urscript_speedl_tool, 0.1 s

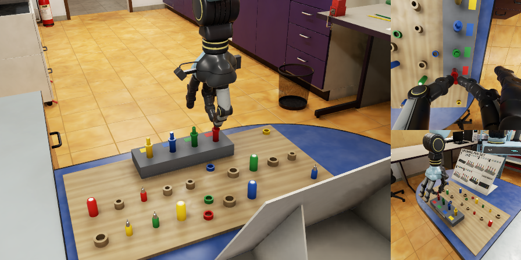R 35 448 864, -1 100 6, -38 -6 92, 4, tips 0 -16 175, 30 95 176, 0 12 178, -30 94 177. Camera 566, -2 49 87, 100 3 0

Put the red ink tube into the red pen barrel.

speedl(in_tool([0.000, -0.002, 0.025, 0.00, 0.00, 0.00]), a=5)
rq_move(255)
set_thumb([0.000, 0.000, 0.000])
set_index([0.000, 0.000, 0.000])
set_middle([0.000, 0.000, 0.000])
set_ring([0.000, 0.000, 0.000])
